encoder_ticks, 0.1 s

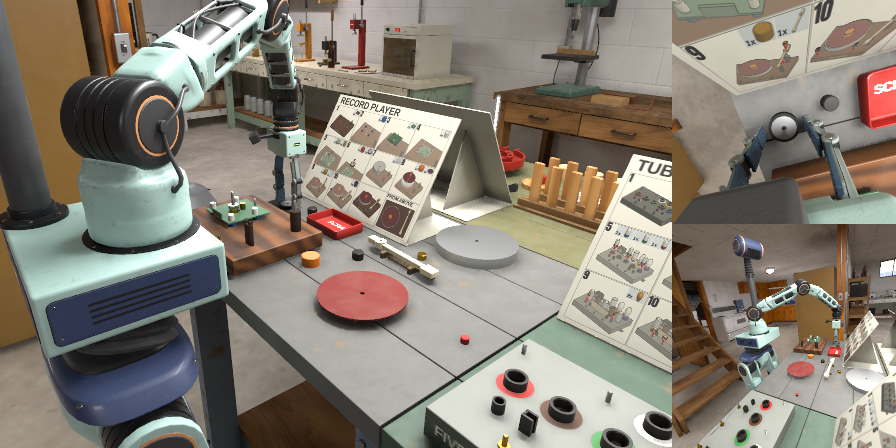R joints -29 64 22 66 -24 54 53, 511 406 27, -1 0 -100, 0 -100 0, 67. Torso joints 441. Base. Camera -134 -642 487, 56 73 -40, 79 -61 0
1724,2775,2295,2800,1779,2667,2647,67,441,0,0,2048

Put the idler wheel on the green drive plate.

1723,2777,2293,2802,1778,2661,2648,67,441,0,0,2048
